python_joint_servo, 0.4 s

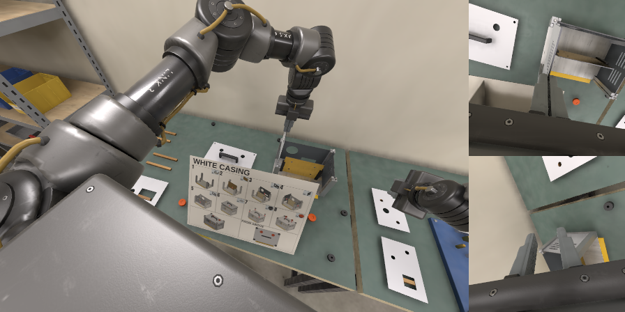R joints 103 39 -121 121 -55 -43 75, 582 -260 255, 67 0 -74, -74 0 -67, 29. L joints 106 3 -120 63 -69 24 -16, 643 109 282, 5 1 -100, 22 -98 0, 1. Torso joints 892. Base. Camera 116 38 732, 54 31 -78, 49 -87 0
right.servo_j([1.805, 0.675, -2.111, 2.114, -0.968, -0.753, 1.304])
right.gripper.move(0.029)
left.servo_j([1.844, 0.049, -2.095, 1.105, -1.209, 0.417, -0.277])
left.gripper.move(0.001)
torso.move(0.892)
base.move(0.000, 0.000, 0.000)

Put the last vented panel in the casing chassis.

right.servo_j([1.806, 0.675, -2.112, 2.115, -0.969, -0.754, 1.306])
left.servo_j([1.827, 0.039, -2.105, 1.087, -1.203, 0.416, -0.287])
left.gripper.move(0.000)
